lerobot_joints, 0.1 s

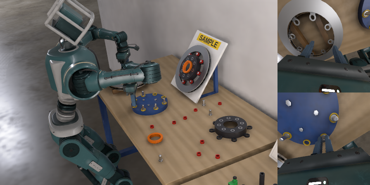R joints 96 28 -107 128 -95 76 -55, 303 -69 50, 0 -1 -100, -42 -91 1, 11. L joints 91 60 -86 129 -87 93 -144, 350 213 127, 1 0 -100, -55 -84 0, 62. Torso joints 376. Base. Camera -75 -1711 968, 22 86 -45, 94 -30 -13
{"right_j1.pos": 95.9, "right_j2.pos": 27.9, "right_j3.pos": -107.0, "right_j4.pos": 127.7, "right_j5.pos": -94.6, "right_j6.pos": 76.0, "right_j7.pos": -55.3, "right_grip.pos": 10, "left_j1.pos": 91.0, "left_j2.pos": 59.6, "left_j3.pos": -85.9, "left_j4.pos": 128.7, "left_j5.pos": -86.9, "left_j6.pos": 93.4, "left_j7.pos": -143.9, "left_grip.pos": 57, "t1.pos": 375.5, "forward.pos": 0.0, "left.pos": 0.0, "turn_left.pos": 0.0}

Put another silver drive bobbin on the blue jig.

{"right_j1.pos": 95.7, "right_j2.pos": 27.7, "right_j3.pos": -107.1, "right_j4.pos": 127.5, "right_j5.pos": -94.8, "right_j6.pos": 75.9, "right_j7.pos": -55.3, "right_grip.pos": 23, "left_j1.pos": 91.0, "left_j2.pos": 59.6, "left_j3.pos": -85.9, "left_j4.pos": 128.7, "left_j5.pos": -86.9, "left_j6.pos": 93.4, "left_j7.pos": -143.9, "left_grip.pos": 57, "t1.pos": 375.3, "forward.pos": -0.2, "left.pos": -0.1, "turn_left.pos": 0.0}
